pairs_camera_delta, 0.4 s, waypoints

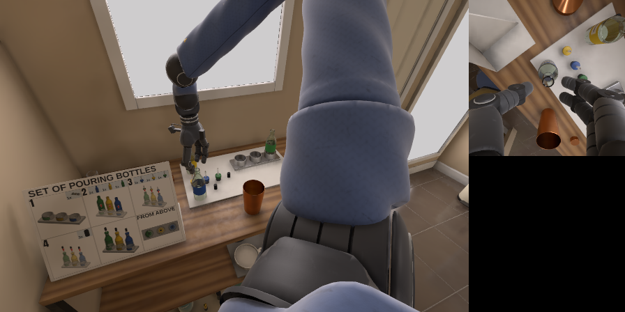R -148 29 796, 1 81 59, 31 -56 77, 47, tips 0 -35 177, 15 34 178, -15 34 178. Base. Head -57 36. Camera 703, 0 -80 -59

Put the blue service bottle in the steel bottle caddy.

position x=-3 y=+23 z=+18 rotation rx=+0.4 ry=+0.0 rz=+0.0 grip=-14 thumb thumb_x=+0 thumb_y=+9 thumb_z=+0 index index_x=+0 index_y=-6 index_z=+0 middle middle_x=+0 middle_y=-8 middle_z=+0 | base forward=+0 left=+0 turn_left=+0.0 | head pan=+0.2 tilt=+0.0
